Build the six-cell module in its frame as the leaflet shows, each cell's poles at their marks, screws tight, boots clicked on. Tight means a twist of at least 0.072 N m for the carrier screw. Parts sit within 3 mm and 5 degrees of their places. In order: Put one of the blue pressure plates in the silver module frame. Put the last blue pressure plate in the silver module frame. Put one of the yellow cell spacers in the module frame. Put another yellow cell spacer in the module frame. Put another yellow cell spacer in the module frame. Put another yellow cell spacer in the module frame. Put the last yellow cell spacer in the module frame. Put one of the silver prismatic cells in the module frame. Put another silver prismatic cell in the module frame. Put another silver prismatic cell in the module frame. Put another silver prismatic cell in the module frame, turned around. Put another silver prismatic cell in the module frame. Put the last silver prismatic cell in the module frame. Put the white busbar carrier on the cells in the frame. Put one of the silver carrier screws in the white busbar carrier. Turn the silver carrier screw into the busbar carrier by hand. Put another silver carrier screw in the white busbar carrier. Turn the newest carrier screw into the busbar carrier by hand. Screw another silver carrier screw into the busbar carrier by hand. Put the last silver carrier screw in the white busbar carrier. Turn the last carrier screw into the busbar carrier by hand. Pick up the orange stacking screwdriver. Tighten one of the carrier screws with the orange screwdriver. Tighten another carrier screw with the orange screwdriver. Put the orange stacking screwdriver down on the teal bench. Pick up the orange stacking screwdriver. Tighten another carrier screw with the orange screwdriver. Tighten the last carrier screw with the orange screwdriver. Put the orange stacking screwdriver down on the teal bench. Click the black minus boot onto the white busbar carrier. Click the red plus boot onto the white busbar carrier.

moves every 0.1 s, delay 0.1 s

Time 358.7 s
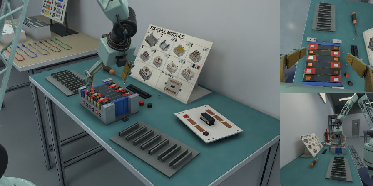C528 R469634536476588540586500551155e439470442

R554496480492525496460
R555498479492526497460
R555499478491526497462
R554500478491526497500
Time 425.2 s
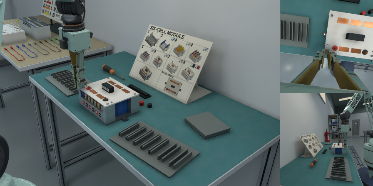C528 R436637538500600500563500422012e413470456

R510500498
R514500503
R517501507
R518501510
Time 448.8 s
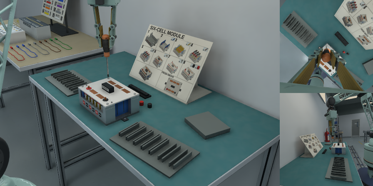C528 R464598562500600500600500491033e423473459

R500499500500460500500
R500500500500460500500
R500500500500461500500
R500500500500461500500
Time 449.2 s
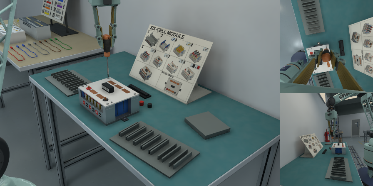C528 R464598562500600500588500548033e423473459

R500500500500461500500
R500500500500461499500
R500500500500461499500
R499499500500461500500
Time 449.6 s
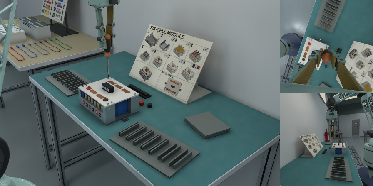C528 R464598562500600500546500589033e422473459

R500499500500461500500
R500500500500461500500
R500500500500461500500
R500500500500460500500
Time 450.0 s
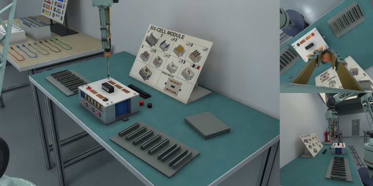C528 R464598562500600500490500599033e422473459

R500499500500461500500
R500500500500463500500
R500500500500466500500
R500500500500473500500
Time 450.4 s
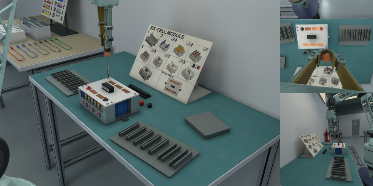C528 R464598562500600500439500579033e422473459

R500500500500482500500
R500501500500491500500
R500503500500497500500
R500504500
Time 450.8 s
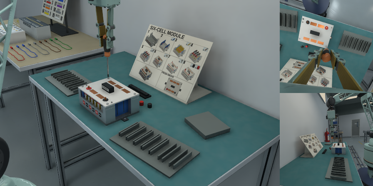C528 R464599562500600500426500568033e422473459

R500504500
R500504500
R500504501
hold
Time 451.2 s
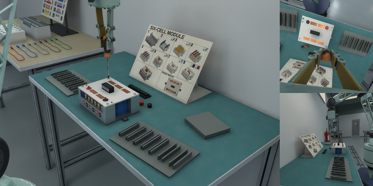C528 R464599562501600500426501568033e422473459

hold
hold
R500504500501506501500
R500504500500514501500
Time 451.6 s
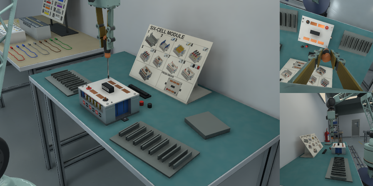C528 R464599562501600500428501570033e423473459

R499504500500524501500
R499504501500533500500
R499504500501537500500
R500503500501538501500
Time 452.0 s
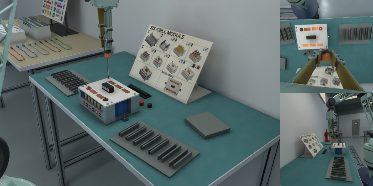C528 R464600562501600500465501593033e422473460

R501503501501538501500
R500500500500499500500
hold
hold
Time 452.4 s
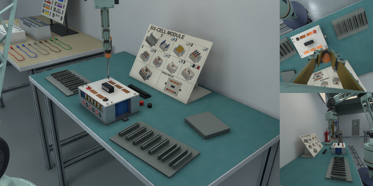C528 R464600562501600501476500597033e422473459

hold
hold
R500501500499503500500
R500503500499507500500
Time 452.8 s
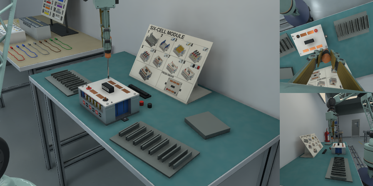C528 R464600562501600501477500597033e422473459

R500503500499512500500
R500503500500516501500
R500503500500518501500
R500503500500519501500
